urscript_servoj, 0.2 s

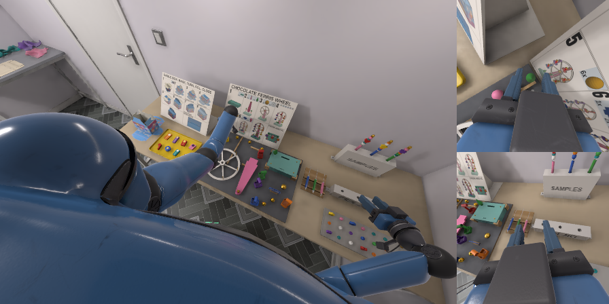R joints 47 0 119 51 -88 -53, 487 -396 217, 80 28 -53, 34 -94 0, 42. L joints 7 37 54 -21 -69 46, 714 365 81, 33 37 -87, 75 -66 0, 42. Torso joints 710. Base. Camera 93 31 823, 49 24 -84, 44 -90 0
servoj([0.8167, 0.0079, 2.0764, 0.8912, -1.5349, -0.9259]) # right
rq_move(142) # right
servoj([0.1180, 0.6405, 0.9493, -0.3621, -1.2069, 0.7979]) # left
rq_move(142) # left
set_torso([0.710])
set_base([0.000, 0.000, 0.0000])

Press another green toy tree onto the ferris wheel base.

servoj([0.8153, 0.0085, 2.0759, 0.8883, -1.5342, -0.9233]) # right
servoj([0.1173, 0.6411, 0.9325, -0.3652, -1.1921, 0.8047]) # left
